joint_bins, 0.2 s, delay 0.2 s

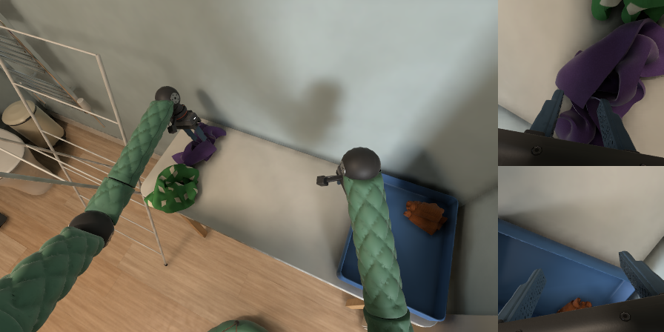R joints 26 14 -28 101 19 -116 82, 750 -129 182, 7 -8 -99, 78 62 0, 95. L joints 27 29 -5 71 51 -100 2, 815 482 82, -4 -38 -92, -7 92 -38, 44. Torso joints 933. Base. Camera 368 -44 953, 41 27 -87, 43 -90 -8

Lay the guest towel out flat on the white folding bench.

128 128 128 128 128 128 128 219 132 128 130 115 141 121 106 89 128 128 128 128
